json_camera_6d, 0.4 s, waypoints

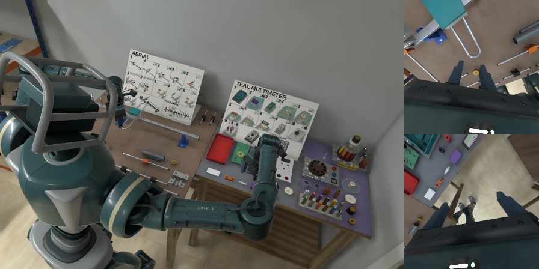R 199 178 1091, -11 70 71, 58 62 -52, 110. L -387 -59 1317, -12 69 71, 45 68 -59, 37. Base. Camera 1056, 11 -70 -71
{"right": {"position": [0.199, 0.178, 1.091], "rotation": [0.803, -0.353, 0.480, 0.585, 0.622, -0.521], "gripper": 0.110}, "left": {"position": [-0.387, -0.059, 1.317], "rotation": [0.886, -0.250, 0.390, 0.448, 0.675, -0.586], "gripper": 0.037}, "base": [0.000, 0.000, 0.000]}

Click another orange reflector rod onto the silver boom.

{"right": {"position": [0.199, 0.177, 1.091], "rotation": [0.803, -0.353, 0.480, 0.585, 0.622, -0.521], "gripper": 0.110}, "left": {"position": [-0.298, 0.045, 1.277], "rotation": [0.604, -0.520, 0.604, 0.790, 0.493, -0.365], "gripper": 0.037}, "base": [0.000, 0.000, 0.000]}
